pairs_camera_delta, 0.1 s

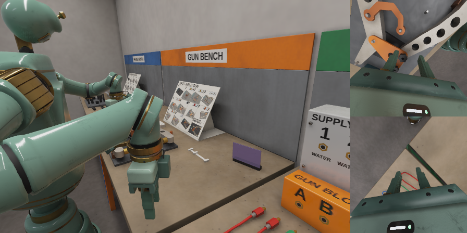R -50 191 419, 6 95 30, 9 -31 95, 39. L -290 22 1019, 6 95 31, -65 27 -71, 52. Base. Camera 1287, -6 -95 -30

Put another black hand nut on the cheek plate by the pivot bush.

R: position x=+0 y=+0 z=+0 | L: position x=+13 y=+6 z=-24 rotation rx=-1.2 ry=-17.0 rz=-5.1 | base forward=+0 left=+0 turn_left=+0.0
